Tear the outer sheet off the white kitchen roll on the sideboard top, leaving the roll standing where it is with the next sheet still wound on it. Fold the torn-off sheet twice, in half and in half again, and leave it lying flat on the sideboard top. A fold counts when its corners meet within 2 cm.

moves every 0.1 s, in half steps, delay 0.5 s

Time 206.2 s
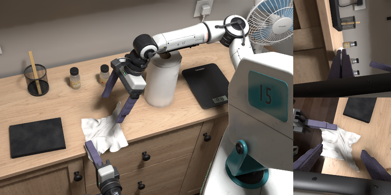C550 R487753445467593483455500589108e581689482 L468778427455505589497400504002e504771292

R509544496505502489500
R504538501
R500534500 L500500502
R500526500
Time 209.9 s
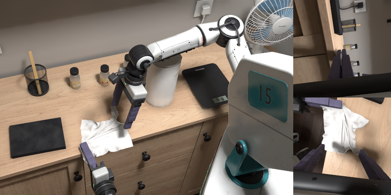C550 R493761446478597489456500590099e578688481 L464779425455505589497400504002e504771290

R500500500
hold
hold
hold
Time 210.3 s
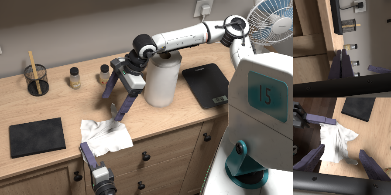C550 R486753447463591481455500589099e582689482 L464779425455505589497400504002e503771290

R497516495506496491474
R493534488513494481460
R488552482518490470460
R486564480522488462460
R486564480522488462460
R490558483520490468472
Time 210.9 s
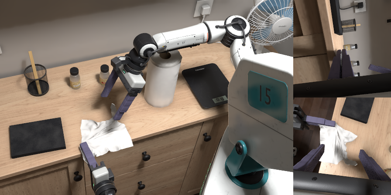C550 R485753448463591481455500589099e580689481 L464778425455505589497400504002e503771290

R494546490513494481500
R499536496
R500532500
R500530500500500500500
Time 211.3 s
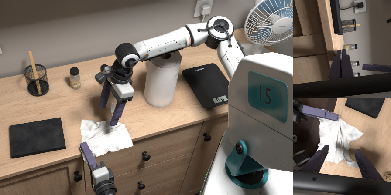C550 R483765444487599492448500585059e558687471 L464779425455505589497400504002e503771291

R500530500
R500528500e496506499
R500522500
R500516500
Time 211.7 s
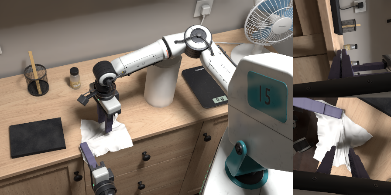C550 R482774442500600500444500583037e550690467 L464779425455505589497400504002e503771290

R500510500
hold
hold
hold
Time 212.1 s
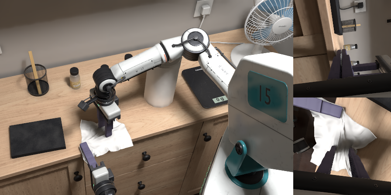C550 R482780442500600500444500583037e549692466 L464779425455505589497400504002e504771290

hold
R497504505500500500511
R494504509500498500521
R493504511
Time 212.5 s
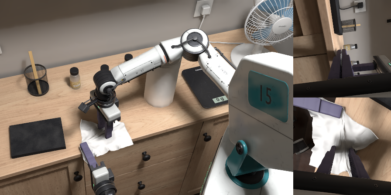C550 R482782442500600500444500583037e549693466 L464779425455505589497400504002e504771290

R493504511498498500532
R493504511
R495506513500498500519
R495506513
R494506515500500498511
R494506515500500498500
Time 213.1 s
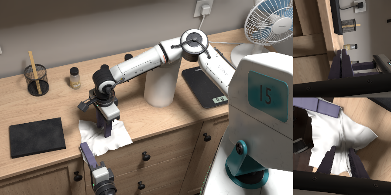C550 R480782443500600500443500582050e549693466 L464779425455505589497400504002e504771291

R495506513500500498511
R494506515
R493506513500500500500
hold
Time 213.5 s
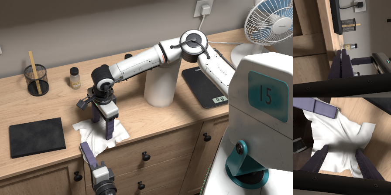C550 R479782445499600500442500582079e548694466 L464778425455505589497400504002e504771291

R500506508500500498500
hold
hold
hold
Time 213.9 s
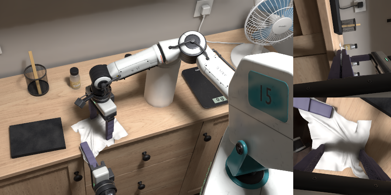C550 R477782447500600500442500581099e547695465 L464778425455505589497400504002e504771291

hold
R501506504500500500500 L500500502
R501506504502500500500 L498500508
L498498510
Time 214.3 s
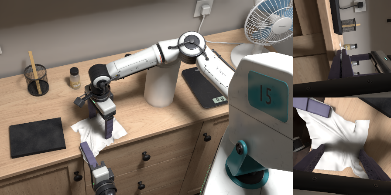C550 R477782448500600500441500581099e547695465 L464778425455505589497400504002e504771291

R501506504500500500507 L498496510
R499506506 L497498512
R498506508502500500513 L493498513
R496506509 L491496512
R496506509502500500520 L491496512
R496506507 L495498513
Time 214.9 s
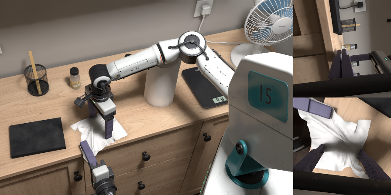C550 R477782448499600500441499581100e547695465 L464778427455505589497400504002e503770293

R496506507500500500507 L495498511
R496506509 L493498513
R496504507 L493498513
R496504507
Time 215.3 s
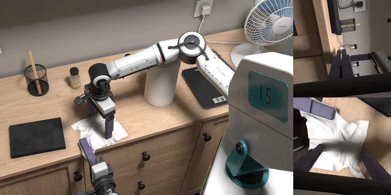C550 R476782449499600500441499581120e547695465 L462777429455505589497400504002e502770295

R499506504502500500500
hold
hold
hold
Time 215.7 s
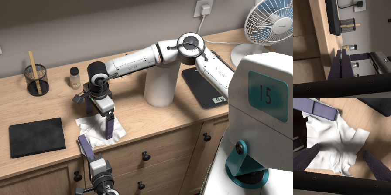C550 R475782450500600500441500581127e546696465 L461777432455505589497400504002e501769298

R500504502
hold
L498502501
hold
L498500500
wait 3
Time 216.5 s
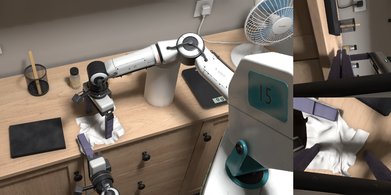C550 R475782451500600500441500581127e546696465 L461777433455505589497400504002e501769298

R500502502
R500486502
R500468502502500500485
R502450500502496500500
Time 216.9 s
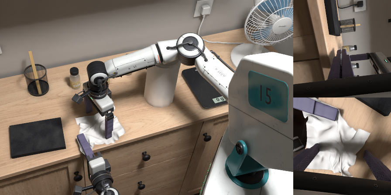C550 R475782451500600500441500581127e546696465 L461777433455505589497400504002e501769298

R506448501500488500467
R509464504500478500500
R515484508500470500460
R516496508500466500471
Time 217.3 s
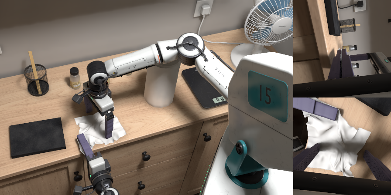C550 R475780451500600500441500581127e547694465 L460777433455505589497400504002e501769298

R519498507500464500471
R519498507500464498500e516496510
R516496508499466498500e515494508
R513498505498472500500
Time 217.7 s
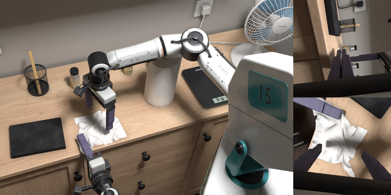C550 R476771451499600501434499575104e549691466 L460777433455505589497400504002e501769298

R511500505500480500500
R505500503500490500500
hold
hold
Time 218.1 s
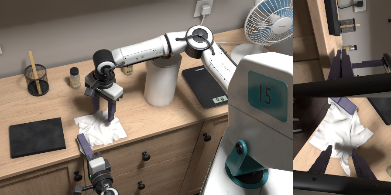C550 R480770453500600500415499552057e553691469 L460777433455505589497400504002e501769298

hold
R502506500500504500494
R503512503500510500489
R507516506500514498500
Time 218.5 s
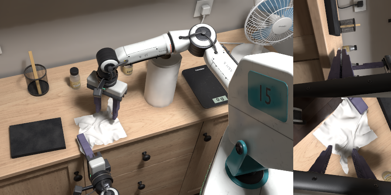C550 R482770454500600500409500541057e555691470 L460777433455505589497400504002e501769298

R506518508500516500500
R503524505500512500500
R501528502500506500500
R500530500
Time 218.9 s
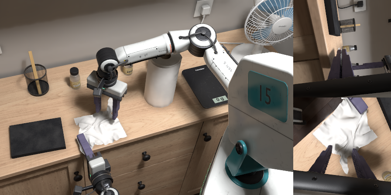C550 R482771454500600500409500542057e555691470 L460777433455505589497400504002e501769298

R500530500
R500528500
R500520500
R500512500
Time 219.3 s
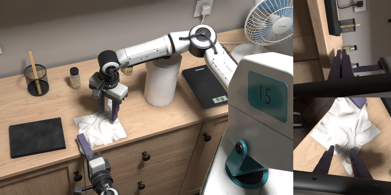C550 R483776455500600500414500552046e555693471 L460777433455505589497400504002e501769298

R500506500500500500509
R500506502500498500500
R500506502500494500517
R499506504500492500500
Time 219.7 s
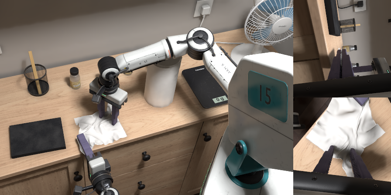C550 R483782455500600500415500552046e554696471 L460777433455505589497400504002e501769298

R500506502500492498509
R499506504500494500500
R499506504500494500509
R499506504500494500500
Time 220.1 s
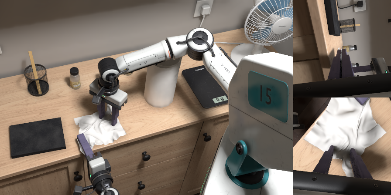C550 R483782456500600500414500552049e554696471 L461777433455505589497400504002e501769298

R500506502500494500508
R499506504
R501506504500496498509
R499506504500496500500
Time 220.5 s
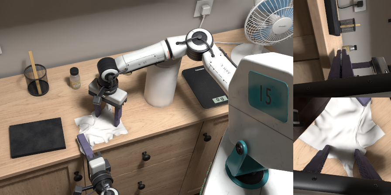C550 R483782456499600500412499547079e554696471 L461777433455505589497400504002e501769298

R499506504500496500500
hold
hold
hold
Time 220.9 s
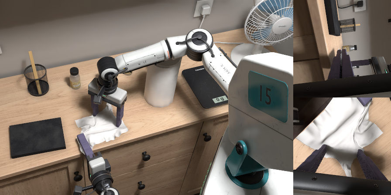C550 R482782457500600500410500544096e554696471 L461777433455505589497400504002e501769298

R502506500500500498506
R506508500500500498512 L502502500
R509508498 L504502501
R511506497499498498519 L506500500
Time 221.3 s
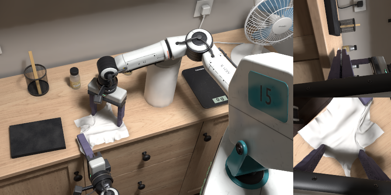C550 R482782457500600500409500542097e554697471 L461777433455505589497400504002e501769298

R511506497 L508500500
R509508498498500500505 L508502500
R509506498 L508502500
R509506498500500498503 L506502500
R507506498500498498500 L504500499
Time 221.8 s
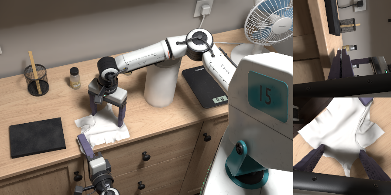C550 R483782456500600500409500542116e554696471 L461777432455505589497400504002e501769298

R507506498
hold
hold
hold
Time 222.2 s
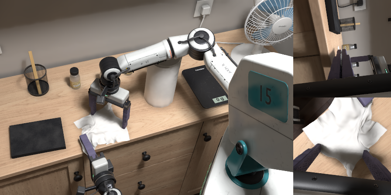C550 R484782456500600500409500542123e556696472 L463777432455505589497400504002e502770298

R502490500
R502474500500500498490
R497452497500498500500
R493444494500496500473e498472491
R484458492500492500500
